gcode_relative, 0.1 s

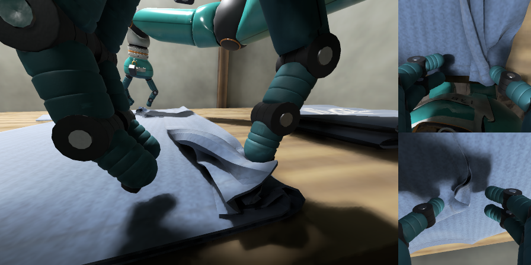R 731 -55 868, 30 7 -95, 21 97 13, 45, tips 0 -32 146, 12 30 146, -12 30 147. L 234 -70 861, 1 3 -100, -23 -97 -3, 50, tips 0 37 145, 12 -31 146, -12 -30 146. Base. Head -25 15. Camera 172 -40 884, 88 -41 -26, -42 -91 0

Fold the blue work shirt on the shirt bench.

T1 G91 G1 X-3.2 Y0.4 Z7.1 A0.0 B0.0 C0.0 S45.7
T2 G91 G1 X0.9 Y2.1 Z5.4 A0.0 B0.0 C0.0 S45.8
T2 M100 (thumb) 0.0 -1.0 0.1
